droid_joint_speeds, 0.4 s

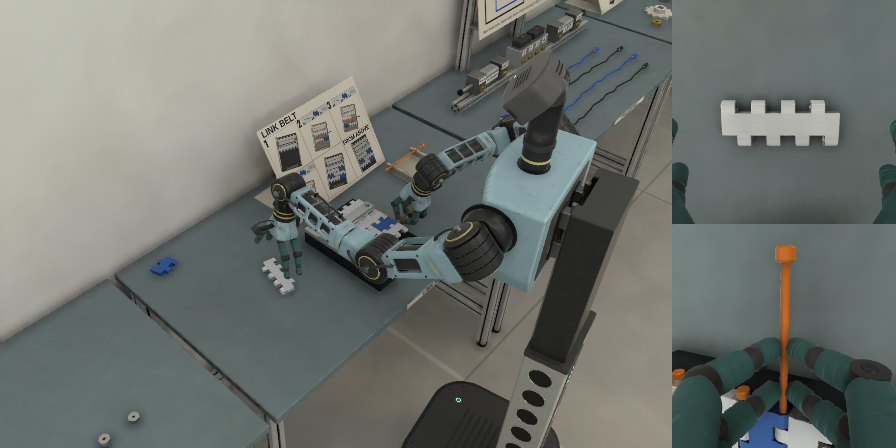R joints 42 48 -71 124 -146 88 78, 417 -159 52, 33 -7 -94, -93 13 -34, 1, tips 19 -9 130, 19 9 130, -19 8 130, -19 -10 130. L joints 47 -6 -7 56 -10 -100 165, 608 197 74, 8 19 -98, 92 -38 0, 112, tips 19 79 124, 19 -79 123, -19 -79 123, -19 79 123. Torso joints 787. Base. Camera -215 1156 1327, 41 -62 -67, -83 -55 0

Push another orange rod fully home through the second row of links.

[0.00, 0.00, 0.00, 0.00, 0.00, 0.00, 0.00, 1.00, 0.000, -0.006, 0.004, 0.000, 0.012, 0.003, 0.000, 0.009, 0.003, 0.000, -0.011, 0.005, 0.00, 0.00, 0.00, 0.00, 0.00, 0.00, 0.00, 0.00, 0.000, 0.000, 0.000, 0.000, 0.000, 0.000, 0.000, 0.000, 0.000, 0.000, 0.000, 0.000, 0.000, 0.000, 0.000, 0.000]
